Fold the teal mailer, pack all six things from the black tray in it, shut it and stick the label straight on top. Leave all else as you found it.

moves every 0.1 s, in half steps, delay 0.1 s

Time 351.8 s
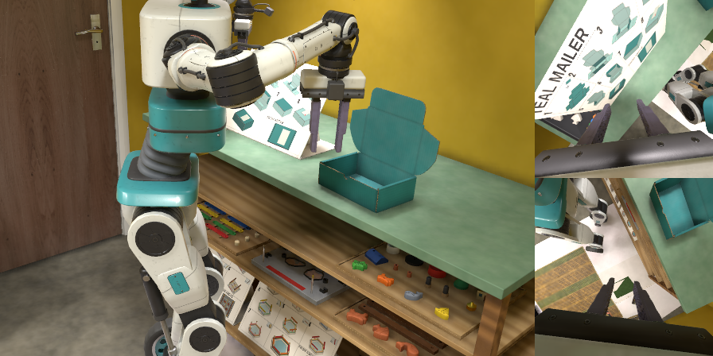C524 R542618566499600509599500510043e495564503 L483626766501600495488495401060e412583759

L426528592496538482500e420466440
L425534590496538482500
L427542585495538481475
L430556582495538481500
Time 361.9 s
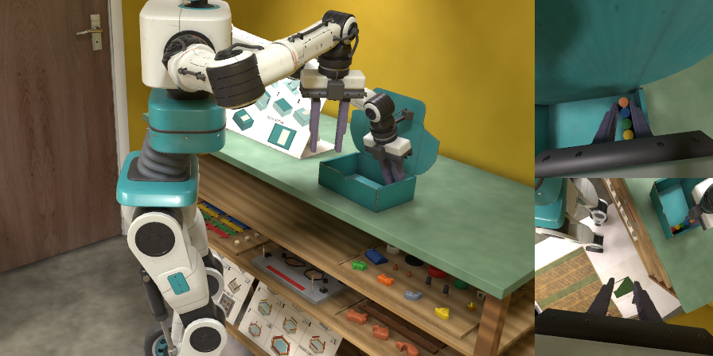C524 R542618566499600509599500510043e495564503 L602675640531594516562493422034e528596681

hold
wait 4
L498500501
hold
hold
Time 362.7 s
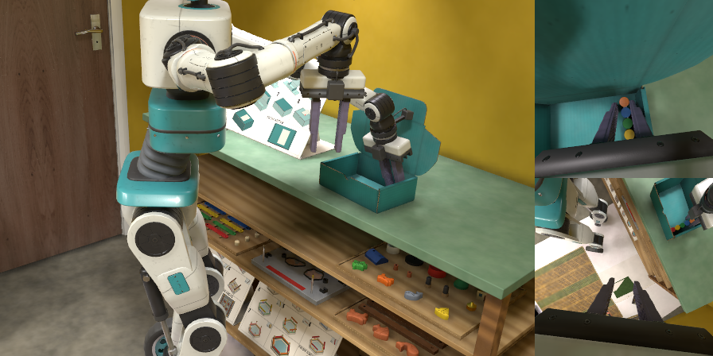C524 R542618566499600509599500510043e495564503 L602675640531594516562493422028e528596681

hold
L500468500e507480508
L499434498e510460522
L494404502e515448533
L483396511499500503500e513448546
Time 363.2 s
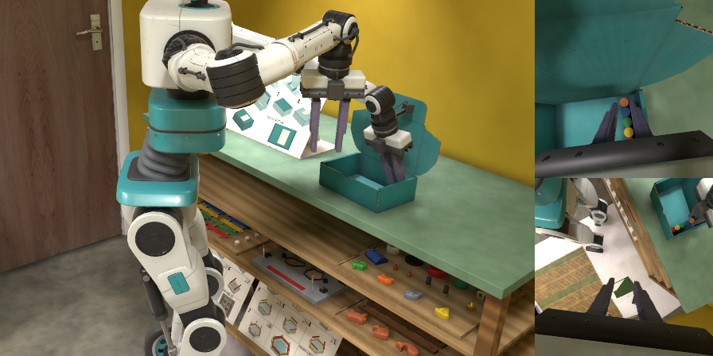C524 R542618566499600509599500510043e495564503 L602668640531594516562492422028e530592683

L455426538498500505500e508466585
L425466567496498508500e499484618
L409482583495496510500
L403480588494496513500
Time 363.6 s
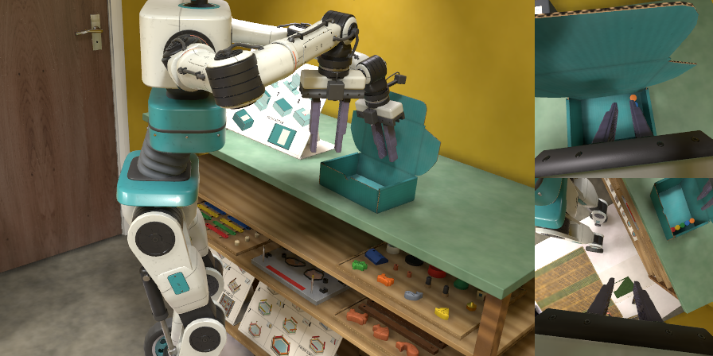C524 R542618565499600509599500510043e495564503 L593652648529595514562492422028e532584701

L401476588494498513500
L399476589496498512500
L401476588496496512500e448492605
L403476588496496512500e441486599
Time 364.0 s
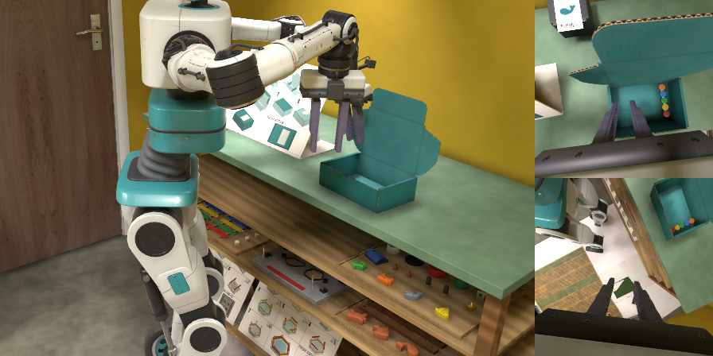C524 R542618566499600509599500510043e495564503 L569646670522597510564493424028e521583734

L406476591494498513500e431488594
L409478594494498513500e416492595
L412478595494496513500e407486588
L412478595496496512500
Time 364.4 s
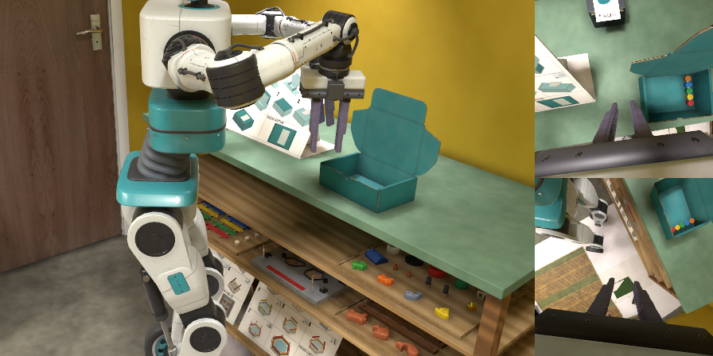C524 R542618566499600509599500510043e495564503 L552641687515599506566494425028e508581750

L416476595496496512500
L421476596496498512500
L421478598493498511500
L420478600493498511500
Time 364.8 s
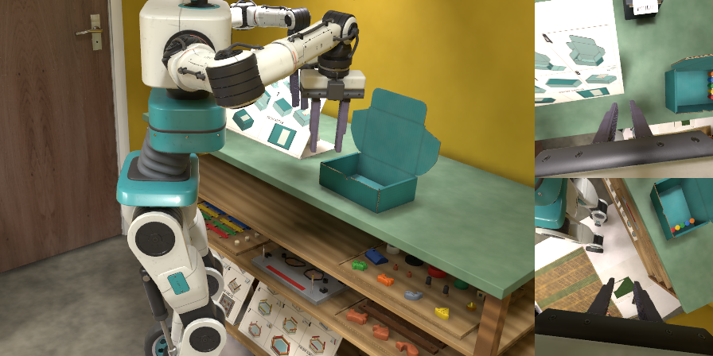C524 R542618566499600509599500510043e495564503 L533636708508600502568496427028e484578766

L420478600496498512500
L421478598496496512500
L419482599495496510500
L415486598495498510500
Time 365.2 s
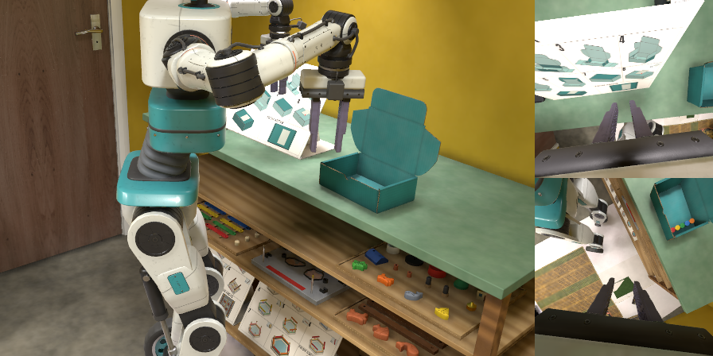C524 R542618566499600509599500510043e495564503 L514631732500600497570498428028e446574771

L418490599500498506500e385494477
L420496600504496500500e387500466
L418500601509494495500e386500453
L416502600511494494500e394500446
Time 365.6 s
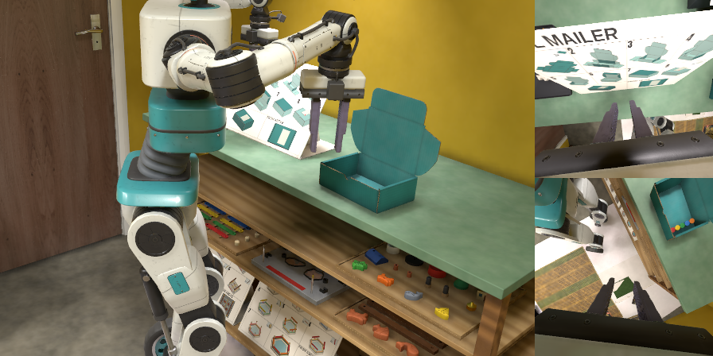C524 R542618566499600509599500510043e495564503 L496629754498600497572499430028e420573764

L415508598511496494500e403502440
L415512598512496493500e415508438
L417516597512494493500
L424518599512494491540
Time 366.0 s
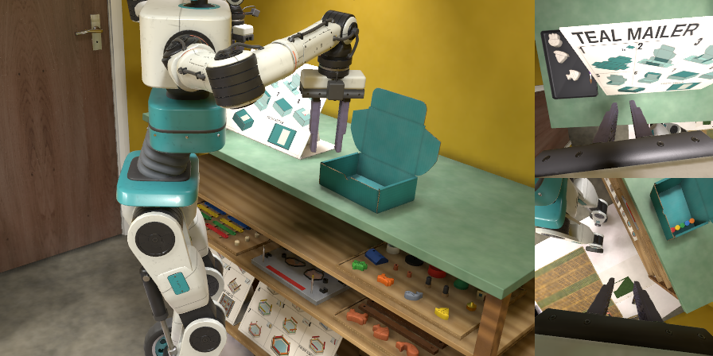C524 R542618566499600509599500510043e495564503 L480630772504600503574500432028e404574753

L437526607512494491540
L456536617512494491540e491520486
L477546620512496491540e507524508
L494552620514496493524e524524523
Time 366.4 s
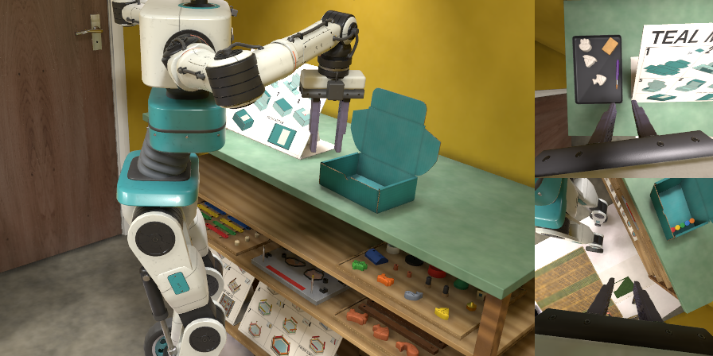C524 R542618565499600509599500510043e495564503 L466636796510599511577499436047e397576746

L510558618514494493500
L526562616512494491500
L530562615512494491500
L529556613514494493500
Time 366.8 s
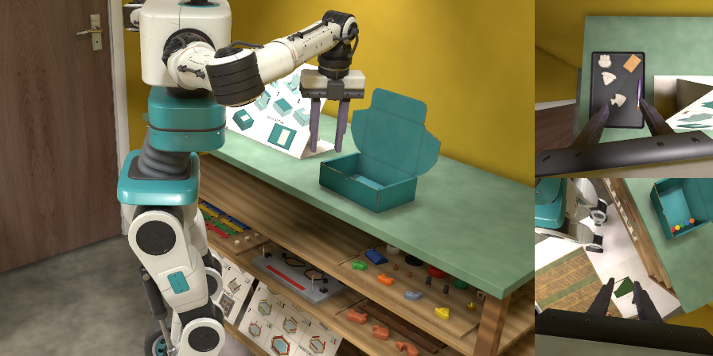C524 R542618566499600509599500510043e495563503 L467651824517597520579499439071e408582756

L524544593512496493500
L520532570509498495500e547516527
L514516542507498497500
hold
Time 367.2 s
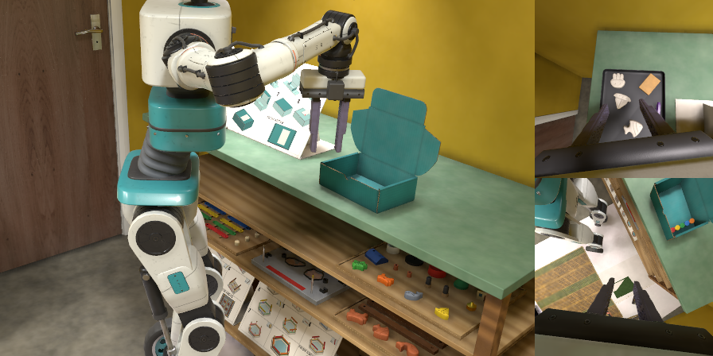C524 R542618566499600509599500510043e495564503 L470660841520595525580499441071e417584761

L505498502
hold
hold
hold
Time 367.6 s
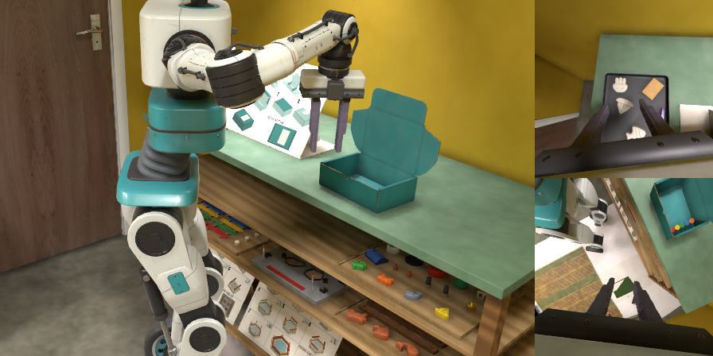C524 R542618566499600509599500510043e495564503 L472660843520594528581500441071e418585762

L503500501
hold
hold
L502500499
hold
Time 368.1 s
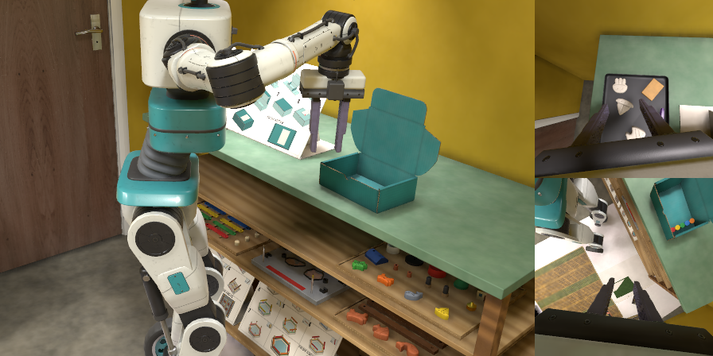C524 R542618566499600509599500510043e495564503 L472660843520594528581500441071e418585762

hold
L503528501500494500494
L505554502500490500500
L505560502500490500500
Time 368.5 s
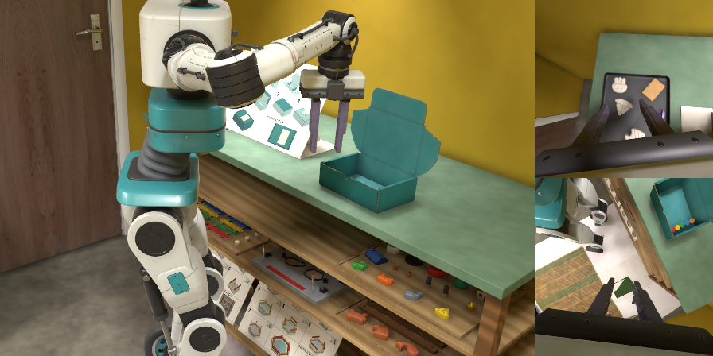C524 R542618566499600509599500510043e495564503 L473666843519594528583500444069e420585763

L502554499499492498500
L499548498500496500497
L499538498500500500500
L500522500
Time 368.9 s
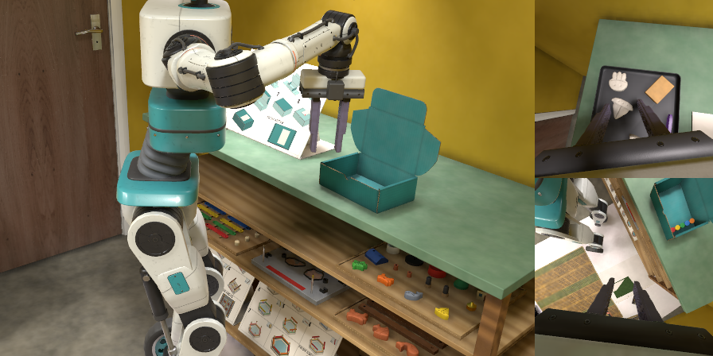C524 R542618566499600509599500510043e495564503 L473676843518594529585500447062e422587764

hold
hold
L499500498500500500494
hold
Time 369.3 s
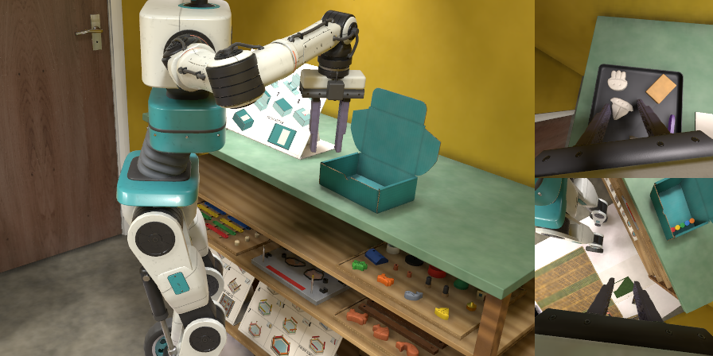C524 R542618566499600509599500510043e495564503 L473677843518594529585500447055e423587764

L498500501500500500494
hold
L500500500500500500494
hold
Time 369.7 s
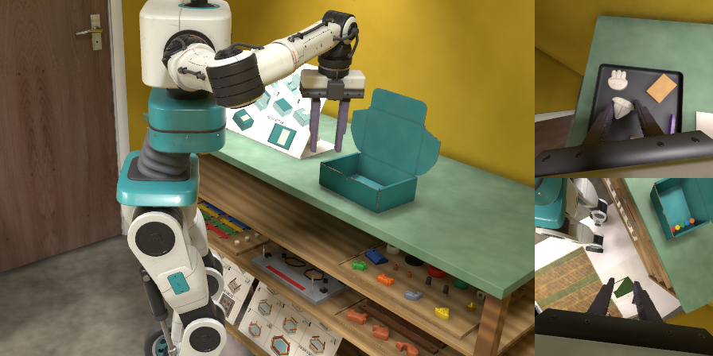C524 R542618566499600509599500510043e495564503 L473677843518594529585500447046e423587764

L500500500500500500494
hold
L500494500500500500494
L500472500
L502446499
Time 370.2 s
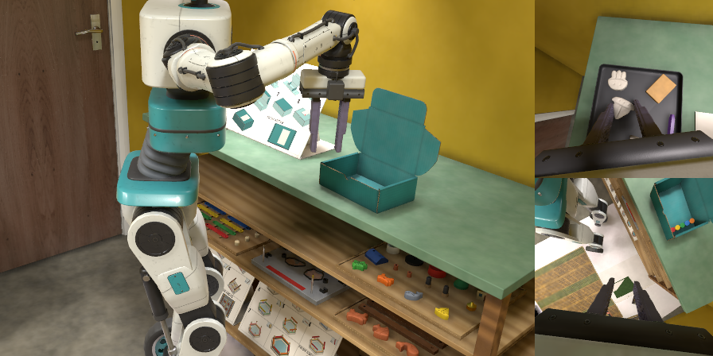C524 R542618566499600509599500510043e495564503 L473675843518594529585500447046e422587764

L501430497e480488493
L501430497e482492492
L502456499
L500486500
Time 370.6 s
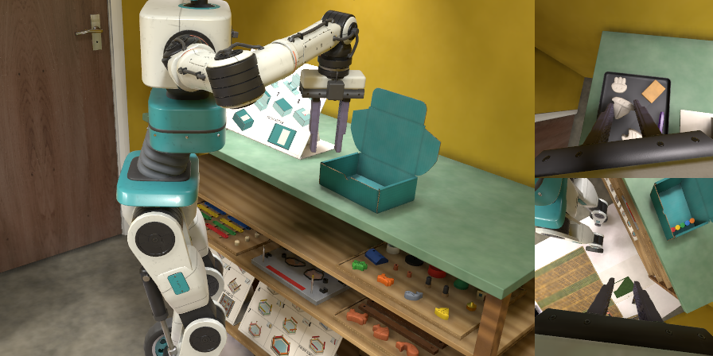C524 R542618566499600509599500510043e495564503 L473662843519594529585500447046e419585762

hold
hold
L491480465496502501500
L481456426493504505500
L472442402490506508500
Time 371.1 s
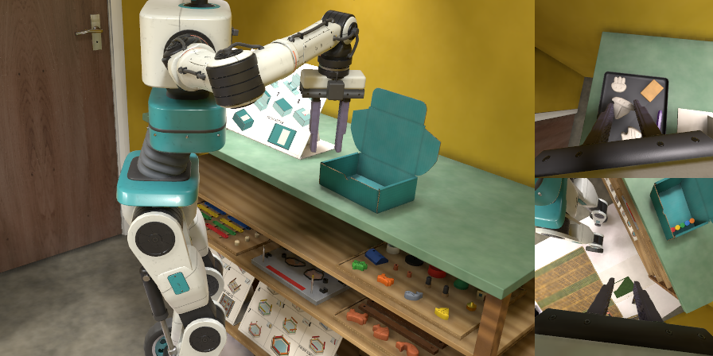C524 R542618566499600509599500510043e495564503 L473660840518594528584499446046e416584761

L471438389488506509500e439482457
L473436382488506509500e442484453
L476434379486506509500e449480455
L490438378486508509500e467478468
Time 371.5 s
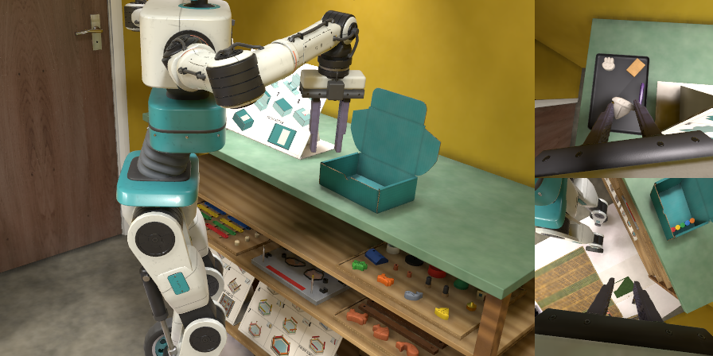C524 R542618566499600509599500510043e496564503 L466645814513597520582501443046e399579749

L508446378485508510500e480482480
L529456378485506510500
L549464379485506510500
L570474384486508509500e541488540
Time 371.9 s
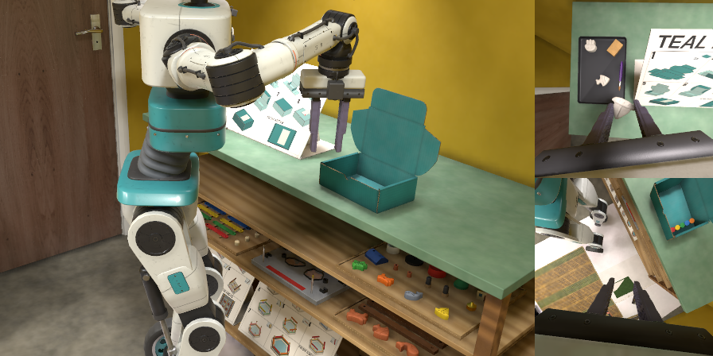C524 R542618566499600509599500510043e495564503 L468634791507599512579502439046e397575746

L583482392486508507500e564496557
L590488398486506507500
L590490398488506507500
L587494395488506507500
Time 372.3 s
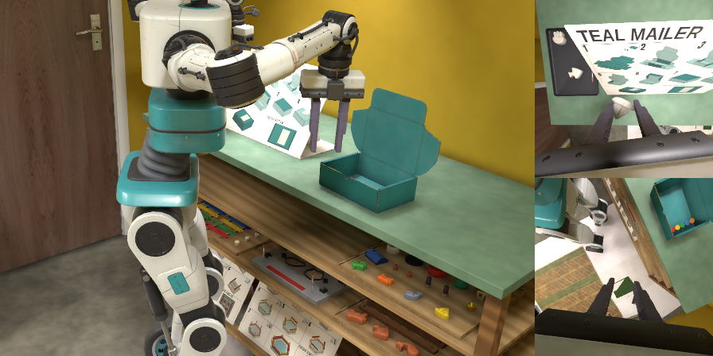C524 R542618566499600509599500510043e495564503 L487630764500600502576501435046e415572761

L584498394488506507500
L587504395493506503500
L591508400499506498500
L589510402504506492500
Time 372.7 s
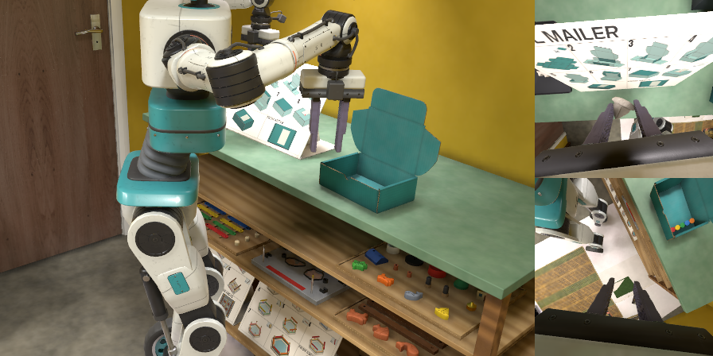C524 R542618566499600508599500510043e495564503 L506630742496600497573501431046e442573771

L585512402505504490500
L582520401507504489500e637514496
L582524399507504489500e642512479
L582524401507504489500e640514463
